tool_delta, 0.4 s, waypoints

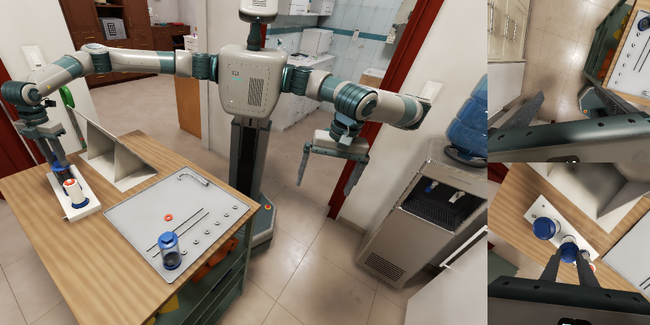R -652 545 665, 0 100 0, 99 0 -13, 37. L 268 429 488, 0 100 0, -97 0 24, 128. Base. Camera 727, 5 60 80, 100 -8 0

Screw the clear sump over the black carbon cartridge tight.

R500500500500500613494 L500500500 B500500500
